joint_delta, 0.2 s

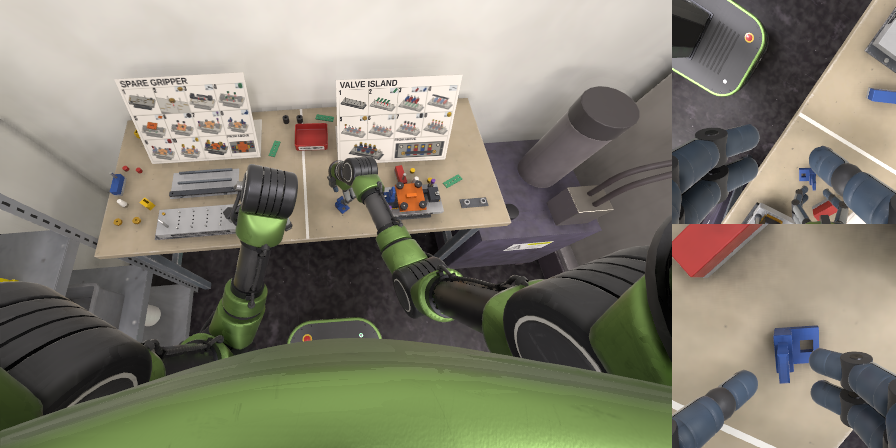R joints -16 12 73 18 -49 152, 580 -56 81, 0 0 -100, -81 -59 0, 33, tips 0 -26 146, 12 24 147, -12 24 147. L joints -30 -4 140 -35 -109 -142, 382 115 348, -1 0 -100, 89 46 0, 32, tips 0 25 146, 12 -24 146, -12 -24 147. Torso joints 844. Base. Head -4 67. Camera 92 -4 965, 39 -3 -92, -7 -100 0

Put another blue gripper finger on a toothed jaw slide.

R496510451501535504501t500501500i500500500m500499500 L500500500500500500501t500500500i500501500m500500500 B500500500
